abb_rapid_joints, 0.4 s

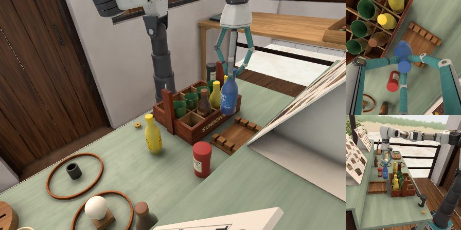R joints 69 64 -62 96 81 -99 49, 568 -454 262, 0 0 -100, 94 -34 0, 17, tips 0 -13 198, 13 8 199, -14 8 199. Torso joints 491. Base. Camera 718 -1056 566, -43 67 -60, 87 48 -9
MoveAbsJ [69.0,63.7,-62.4,96.0,81.2,-99.3,49.3], vmax, fine, tool0;
g_MoveTo 16.9;
Set_thumb [0.0,-12.8,198.0];
Set_index [13.3,8.4,198.7];
Set_middle [-13.6,8.5,199.0];
Set_torso [490.6];
Set_base [0.0,0.0,0.0];

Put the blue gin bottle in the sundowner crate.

MoveAbsJ [64.1,77.0,-60.4,104.5,85.3,-95.6,45.7], vmax, fine, tool0;
g_MoveTo 37.1;
Set_thumb [0.0,15.3,185.9];
Set_index [-26.3,-12.9,176.7];
Set_middle [25.8,-16.1,176.0];
Set_base [0.1,-0.1,0.0];
